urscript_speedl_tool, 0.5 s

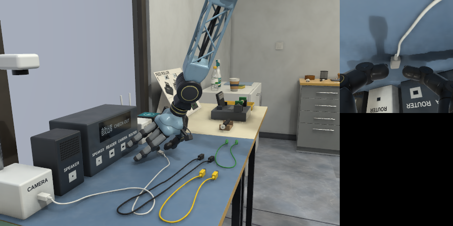R -38 358 1034, -35 87 34, -80 -8 -60, 21, tips 0 -24 157, 30 119 162, 0 20 159, -30 123 158. Camera 382, 0 21 98, 100 1 0

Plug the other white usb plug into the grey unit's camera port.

speedl(in_tool([0.013, 0.000, 0.020, -0.03, 0.01, -0.05]), a=5)
rq_move(215)
set_thumb([0.000, -0.001, 0.003])
set_index([0.000, 0.004, -0.002])
set_middle([0.000, 0.006, 0.003])
set_ring([0.000, 0.005, -0.004])
